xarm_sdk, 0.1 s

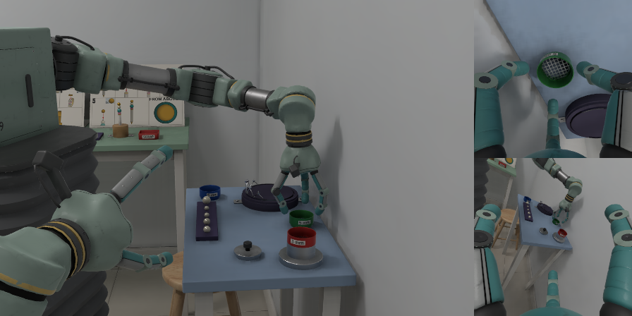R 450 -192 1042, -1 100 -7, 100 1 -1, 142, tips 0 -82 147, 71 41 147, -71 41 147. L 580 370 849, 8 3 -100, -84 -53 -8, 73, tips 0 44 146, 39 -23 146, -39 -22 147. Base. Camera 757 -748 1279, -28 92 -27, 96 29 0
right.set_servo_cartesian([449.8, -192.2, 1041.9, -175.3, -86.0, 85.8])
right.set_gripper_position(850)
right.move_thumb(0.0, -81.8, 146.7)
right.move_index(70.7, 40.7, 146.7)
right.move_middle(-70.7, 40.7, 146.7)
left.set_servo_cartesian([580.4, 370.3, 849.0, -175.2, -0.7, -57.9])
left.set_gripper_position(437)
left.move_thumb(0.0, 44.2, 146.1)
left.move_index(38.7, -22.6, 146.3)
left.move_middle(-38.6, -22.3, 146.7)
base.move(0.0, 0.0, 0.0)

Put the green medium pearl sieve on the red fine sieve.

right.set_servo_cartesian([449.9, -192.3, 1041.8, -174.9, -86.0, 85.4])
left.set_servo_cartesian([579.3, 367.9, 826.7, -175.2, -0.9, -57.8])
left.move_thumb(0.0, 44.1, 146.1)
left.move_index(38.2, -22.4, 146.3)
left.move_middle(-39.1, -22.2, 146.7)
base.move(0.1, -0.1, 0.0)
